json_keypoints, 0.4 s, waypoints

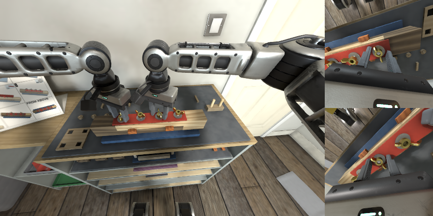R 395 12 115, 0 0 -100, 40 92 0, 40. L 384 155 115, 0 0 -100, 41 91 0, 40. Base. Head 0 45. Camera 121 0 420, 71 0 -71, 0 -100 0
{"right": {"points": [394.7, 11.9, 234.9, 383.1, -15.7, 114.9, 407.2, 39.0, 114.9]}, "left": {"points": [384.0, 154.4, 235.0, 396.1, 182.0, 115.0, 371.8, 127.5, 114.9]}, "base": [0.0, 0.0, 0.000], "head": [-0.001, 0.786]}

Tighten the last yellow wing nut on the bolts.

{"right": {"points": [394.6, 10.0, 261.0, 384.8, -18.3, 141.0, 405.1, 37.8, 141.0]}, "left": {"points": [384.0, 151.4, 259.0, 392.7, 180.3, 139.1, 375.2, 123.2, 139.0]}}
